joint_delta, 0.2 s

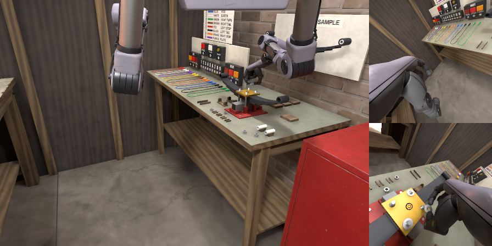R joints 13 12 89 34 -72 -38, 537 -288 998, 1 0 -100, 80 59 0, 8, tips 15 29 108, 22 59 110, 5 44 63, -12 42 56, -28 40 51. L joints 1 10 129 8 -93 6, 441 300 1144, 0 0 -100, -100 1 0, 38, tips 15 -10 115, 24 -82 117, 5 -43 74, -11 -40 66, -27 -38 59. Torso joints 758. Base. Camera -686 176 1353, 91 -8 -41, -9 -100 -1

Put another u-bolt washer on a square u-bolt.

R510484497491488488492t501506498i499495497m500500500r500500500l500500500 L500500500500500500499t500500500i500500500m500500500r500500500l500500500 B500500500
